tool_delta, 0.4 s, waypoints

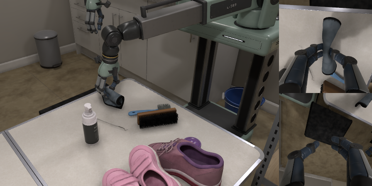R -199 384 1163, 0 100 0, -39 0 -92, 31, tips 0 -25 145, 12 23 146, -12 23 146. L -130 554 881, -13 99 6, 72 5 69, 5, tips 0 12 145, 12 -10 146, -12 -10 147. Camera 615, 0 54 84, 100 0 0

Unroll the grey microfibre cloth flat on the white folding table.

R500500500500500500501t500500500i500500500m500500500 L500543527500500501499t500499499i500501499m500501499
